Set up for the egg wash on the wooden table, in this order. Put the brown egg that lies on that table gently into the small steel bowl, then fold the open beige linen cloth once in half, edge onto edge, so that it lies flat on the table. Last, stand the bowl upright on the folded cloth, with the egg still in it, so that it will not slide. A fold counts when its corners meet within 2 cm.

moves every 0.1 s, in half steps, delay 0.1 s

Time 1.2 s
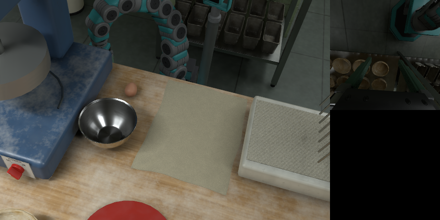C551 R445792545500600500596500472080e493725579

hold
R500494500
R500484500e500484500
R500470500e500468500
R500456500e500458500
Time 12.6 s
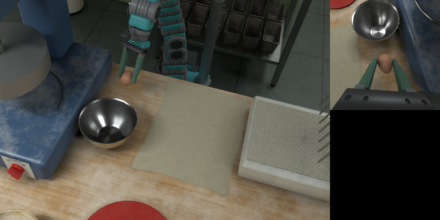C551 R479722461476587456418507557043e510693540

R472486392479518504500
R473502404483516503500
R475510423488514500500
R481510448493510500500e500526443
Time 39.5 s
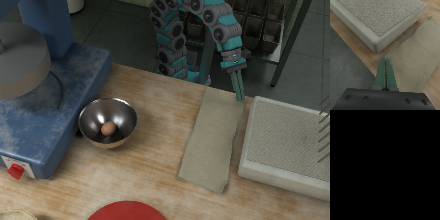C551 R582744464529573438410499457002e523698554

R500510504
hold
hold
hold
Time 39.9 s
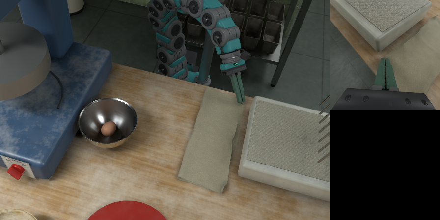C551 R582746464531572438411500455002e520699554

hold
hold
R497500499
hold
hold
R498498501500498500513
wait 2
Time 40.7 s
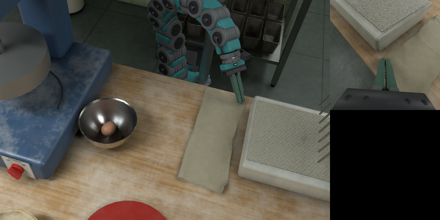C551 R582746464531572438411499455002e520700553

hold
hold
hold
hold
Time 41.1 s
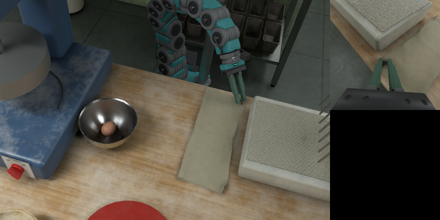C551 R582746464531572438411499455015e520700553

R505498504
R514498508
R522496512
R527492516
R516480521499504498500
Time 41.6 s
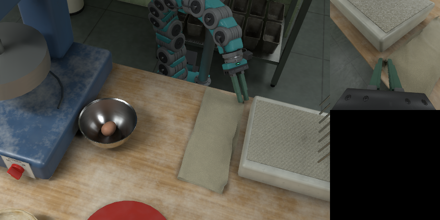C551 R585746465531572438411499455015e522699554

R496464524499508498500
R471458537499514498500
R449462554499524498500
R442468558497526499500
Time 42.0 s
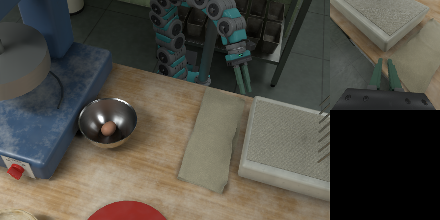C551 R585739471528571436408500460015e524697561

R449474554497524499500
R461480539500520500500
R473488524501512502500
R488496510501506502500
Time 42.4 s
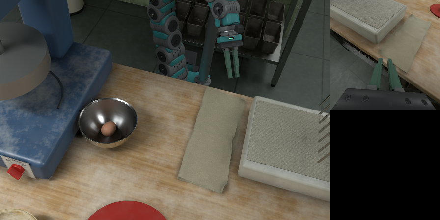C551 R574733483517569430403500477015e523696577

hold
R497500499
hold
hold
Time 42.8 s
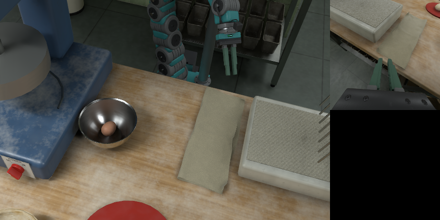C551 R573732484514570430402500480015e524695579

hold
R499502491504498500494
R501506478510498501500
R502514458517496504500
R504518443523492507500
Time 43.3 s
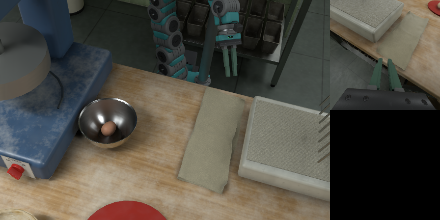C551 R573733482515572432402500479015e524695574

R505522433529492508500e518500371
R506526427531492509500
R506532435529492508500
R510532451521494508500
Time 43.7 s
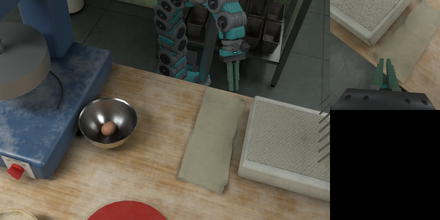C551 R574738468514586451404500472008e528695548

R514530477512498504500
R516530499
R516516514
R518504514
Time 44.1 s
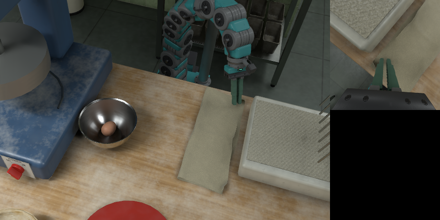C551 R577746461512592462405501470008e535697536

R522500512
R522500512
R521500515
R521498515
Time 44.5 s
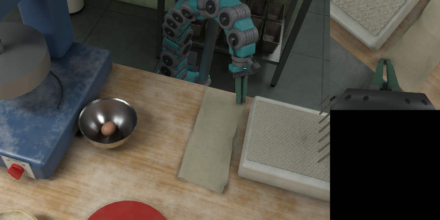C551 R582747464512591461405500470008e538697538

R520496513
R520498513
R517488513
R512472511
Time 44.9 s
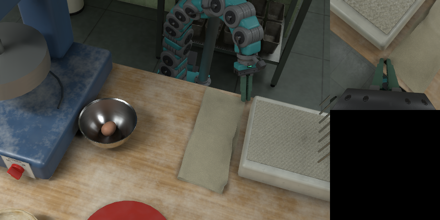C551 R587747467512591461405500470008e541697539

R496466519
R475468532
R461470543
R457470548
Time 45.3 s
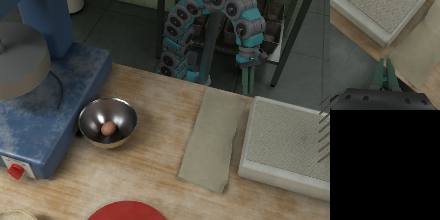C551 R586741471513591461405500470008e540695543

R465476538
R477486524
R487494513
hold
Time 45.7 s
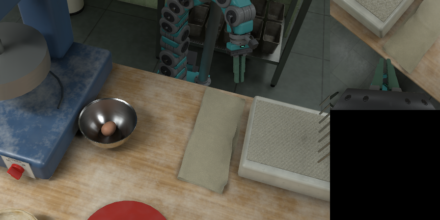C551 R579736480513591461405501470008e533692550

hold
R495498489498500501500
R490498476497502499500
R481498455494508499500
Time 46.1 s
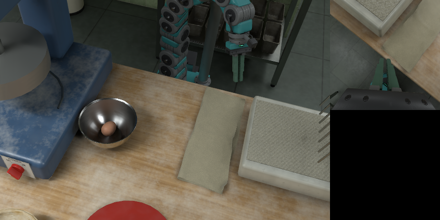C551 R578735479512591461405500470008e533692550

R476496435492510498500
R471496417489512497500
R466496401486516497500
R463498396483516496500
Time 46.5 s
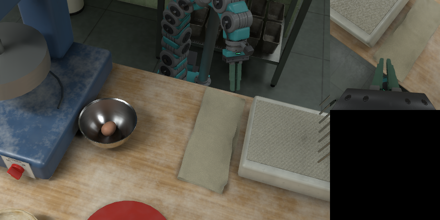C551 R573735466510589455403500477008e534694544

R461498397483516496500
R464494397483516496500
R463496396485516498500
R461496397483516499500
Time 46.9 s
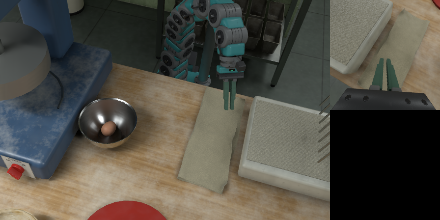C551 R565734442507584446401501489008e537697532

R464496397482516497500
R464494397482516497500
R461494397485516498500
R461496397483516496500
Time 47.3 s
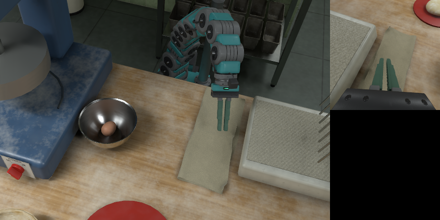C551 R557734420501578437400502501008e541703518

R463496400482516497500
R466494412485514498500e529550425
R471494424487512499500e520548426
R479496444488510500500e512536443
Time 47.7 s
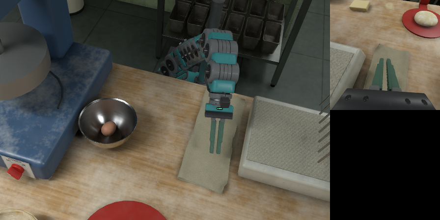C551 R549733398496571430401505511008e548714499

R487496468e504526465
R497494488
hold
hold
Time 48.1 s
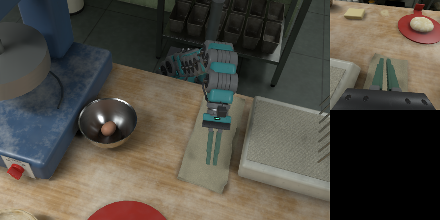C551 R547733390492568427401506516008e550720490

hold
hold
hold
R494498501493502500492
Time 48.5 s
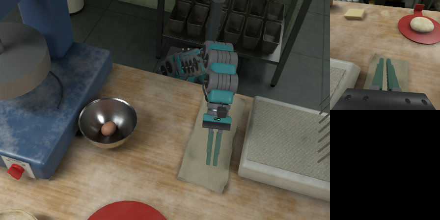C551 R547733390492568427401506515008e550720490

R496504498489502502500e494478544
R504510500486502504500e487482546
R507518493482502504500e474486545
R514516496479498504500e462490541
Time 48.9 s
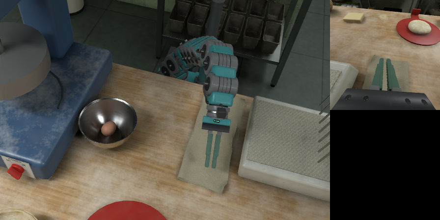C551 R546735388489561422402505517007e548717498

R516516495478498502500
R515518493476498503500
R514520491476494503500
R513532487484488501500
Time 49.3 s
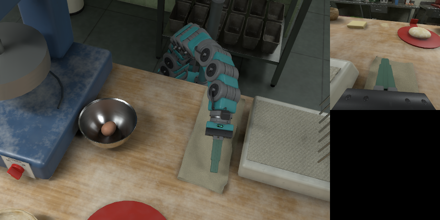C551 R550739386488546412401504516000e540715505

R510534482492482498500
R508522476496482498500
R508508476497484499500
R510500478497486499500
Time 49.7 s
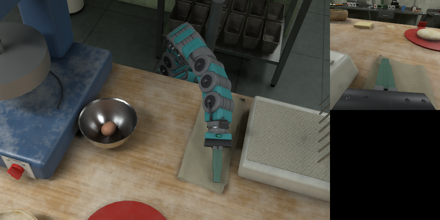C551 R552745381497541409400504505000e535718504

R507500477497488502500
R507498477497490502500
R507498477498492501500
R508498479
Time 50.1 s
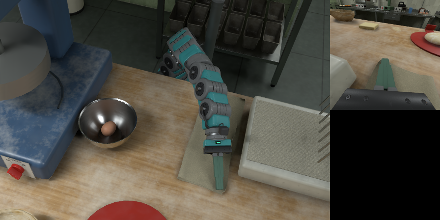C551 R554746376505540408400503496000e533722500

R504494481
R504480491
R496466500500504500500
R479460520506510499500
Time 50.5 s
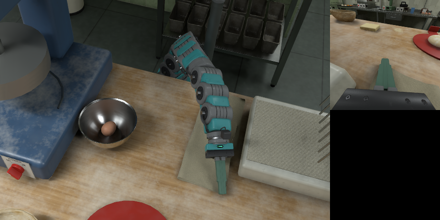C551 R555743372506540409400503495000e537724496

R466466540514518500500
R447466559522526501500
R436464571526532500500e543474513
R438468570529530501500e550484501
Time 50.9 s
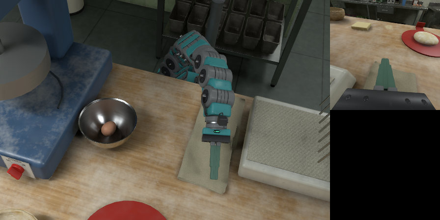C551 R546736382493551414401503510000e540718499

R448472561524526501500e547490489
R464482544517520501500e537498484
R480490529512514500500e527504483
R490498514e521510484
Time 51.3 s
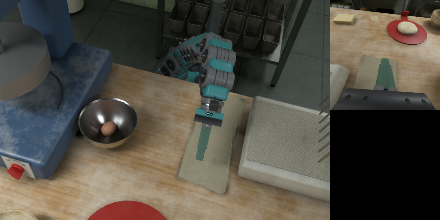C551 R537730393480563425403501526000e547715500

Re514510489
hold
R496496505
hold
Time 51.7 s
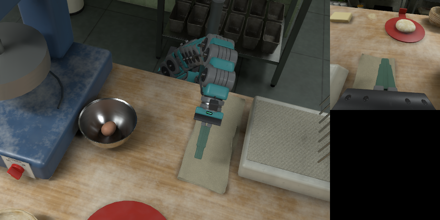C551 R537731394479564426404500528000e549715499

hold
hold
R499498506
hold
hold
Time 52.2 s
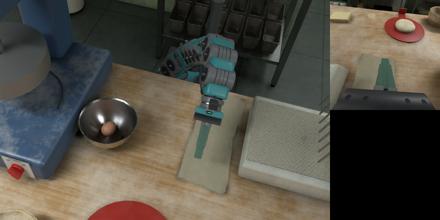C551 R536731394479564426404500528000e549715499

hold
R494490506500502500536
R486478511499506498500e499494498
R472464520496510498500e495488503
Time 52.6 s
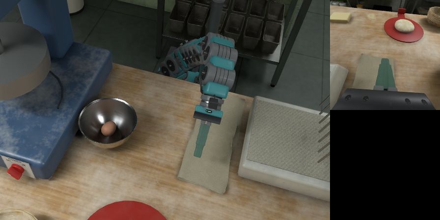C551 R536729395478564427404500529000e549715499

R457454529496514498500e492488505
R444452542499520494500e483484511
R428462555500526493500e482480516
R419476563502530492500e478476528
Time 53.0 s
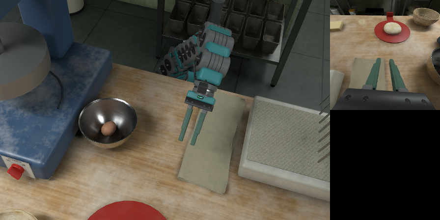C551 R525720402470564429409504542030e546711502

R416490565502532492500e474476533
R412498567504532491500e470480531
R413500569504534491500
R412502567504534491500
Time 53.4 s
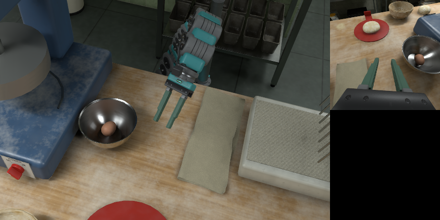C551 R507718417459567438422510562036e538704510

R413500569504534491500
R413500569505534492500
R417500566506532491500
R417500566505532490500
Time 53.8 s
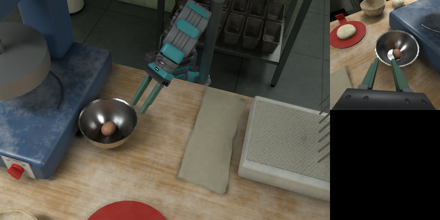C551 R487718431449571451441513580036e531701516

R418502565505532492500
R427502557503530493500e487508482
R441500549503524493500
R459500533502516496500
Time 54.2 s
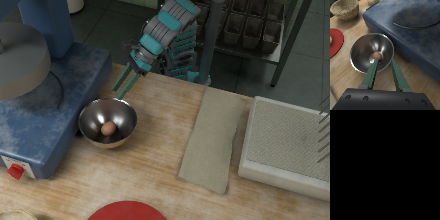C551 R471719445445575464461515591036e525700516

R473500521502510499500
R489500512502506499500
hold
hold
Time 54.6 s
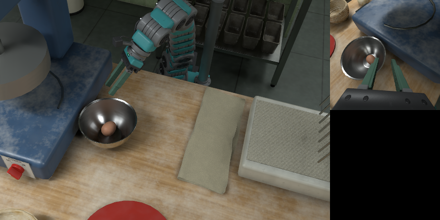C551 R466719448444577469468514594036e524701514

hold
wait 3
R498500501
hold
hold
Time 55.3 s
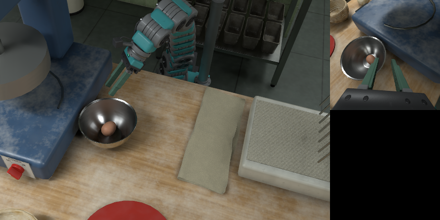C551 R466719448444577469468514594036e524702513

hold
R493506500
R486518497502500499500
R479532497503500498500
R474540493503500498500
